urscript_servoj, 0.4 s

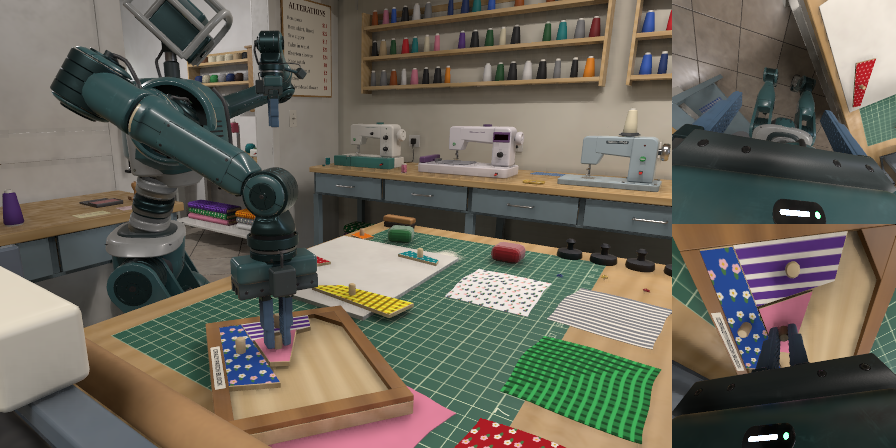R joints 47 109 -79 89 -75 60 53, 231 -651 888, 0 -1 -100, 97 25 0, 13. L joints 108 27 -66 120 -58 108 -79, 279 74 1171, 0 0 -100, 0 -100 0, 110. Torso joints 405. Base. Camera 202 -1263 1201, 18 95 -24, 98 -19 -1
servoj([0.8180, 1.8956, -1.3738, 1.5458, -1.3154, 1.0548, 0.9272]) # right
rq_move(225) # right
servoj([1.8897, 0.4729, -1.1552, 2.0911, -1.0208, 1.8824, -1.3730]) # left
rq_move(0) # left
set_torso([0.405])
set_base([0.000, 0.000, 0.0000])

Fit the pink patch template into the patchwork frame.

servoj([0.8135, 1.9027, -1.3867, 1.5598, -1.3139, 1.0357, 0.9309]) # right
rq_move(255) # right
